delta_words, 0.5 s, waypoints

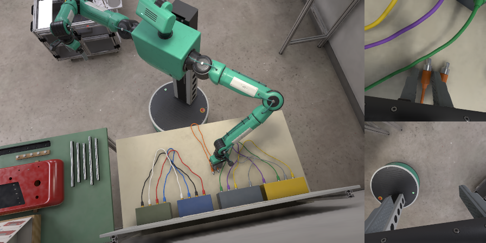R -642 1170 858, 0 100 0, -85 0 53, 110. L 180 1524 253, -2 91 -41, -89 -20 -40, 23. Base. Camera 1546, -3 94 35, 100 3 0

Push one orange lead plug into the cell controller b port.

R left 1 near 1 tipaway 0 L left 5 down 6 away 2 tipaway 5 tipright 10 B500500500
